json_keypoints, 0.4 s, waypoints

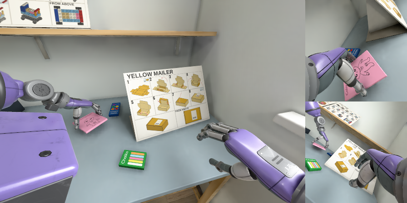R 408 79 142, 22 60 -77, 26 72 64, 48, tips 15 16 124, 21 78 125, 4 78 125, -13 79 122. L 235 553 50, 1 0 -100, -97 -22 -1, 96, tips 15 12 123, 21 -102 125, 4 -103 125, -12 -101 122. Base. Head 46 31. Camera 191 64 387, 60 61 -52, 72 -70 0
{"right": {"points": [381.8, 6.5, 234.1, 399.2, 54.2, 120.2, 416.7, 103.2, 163.5], "thumb": [15.0, 15.5, 124.4], "index": [20.8, 78.0, 125.3], "middle": [4.1, 78.5, 125.1], "ring": [-12.6, 79.0, 121.5]}, "left": {"points": [233.7, 552.7, 169.8, 178.0, 539.8, 49.4, 291.1, 565.9, 50.2], "thumb": [15.0, 12.0, 122.9], "index": [21.0, -102.1, 125.0], "middle": [3.9, -102.6, 124.6], "ring": [-12.3, -101.2, 122.3]}, "base": [0.0, 0.0, 0.000], "head": [0.799, 0.549]}

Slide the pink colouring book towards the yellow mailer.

{"right": {"points": [381.6, 6.5, 234.1, 399.1, 54.0, 120.1, 416.7, 103.3, 163.7], "thumb": [15.1, 16.4, 124.4], "middle": [4.1, 77.8, 125.1], "ring": [-12.6, 78.3, 121.5]}, "left": {"points": [207.5, 544.2, 141.9, 157.2, 532.9, 21.6, 259.6, 553.3, 22.2], "thumb": [16.3, -21.6, 126.9], "index": [20.2, -79.3, 128.0], "middle": [3.9, -93.9, 124.9], "ring": [-12.2, -100.9, 122.4]}}
